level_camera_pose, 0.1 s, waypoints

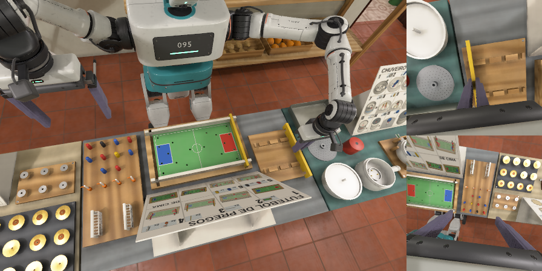R -269 454 273, 0 100 0, -97 0 -23, 128. L 436 728 335, 1 100 0, -97 0 -23, 9. Base. Camera 747, 7 89 46, 100 -8 0
R433614318500600500403500477128 L609682334501600500403500477009 B500500500

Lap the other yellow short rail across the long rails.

L608671334500600500403500476000
